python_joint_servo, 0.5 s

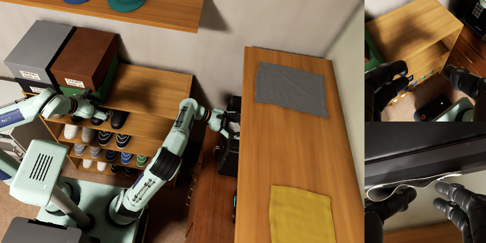R joints 0 5 -13 105 -123 93 8, 467 -683 327, 0 -95 -31, 96 -8 25, 28, tips 0 -26 177, 15 25 178, -15 25 178. L joints -62 -1 8 91 -58 91 100, 348 -56 472, 56 -32 -77, -50 -87 0, 59, tips 0 41 177, 15 -40 178, -15 -40 178. Torso joints 403. Camera -247 -433 1398, 54 3 -84, 16 -98 7
right.servo_j([0.007, 0.082, -0.229, 1.835, -2.150, 1.619, 0.147])
right.gripper.move(0.028)
right.move_thumb(0.000, -0.026, 0.177)
right.move_index(0.015, 0.025, 0.178)
right.move_middle(-0.015, 0.025, 0.178)
left.servo_j([-1.081, -0.012, 0.136, 1.590, -1.020, 1.593, 1.752])
left.gripper.move(0.059)
left.move_thumb(0.000, 0.041, 0.177)
left.move_index(0.015, -0.040, 0.178)
left.move_middle(-0.015, -0.040, 0.178)
torso.move(0.403)

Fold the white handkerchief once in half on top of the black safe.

right.servo_j([0.012, 0.088, -0.232, 1.849, -2.152, 1.610, 0.173])
right.move_thumb(0.000, -0.027, 0.177)
left.gripper.move(0.060)
left.move_thumb(0.000, 0.042, 0.177)
left.move_index(0.015, -0.041, 0.178)
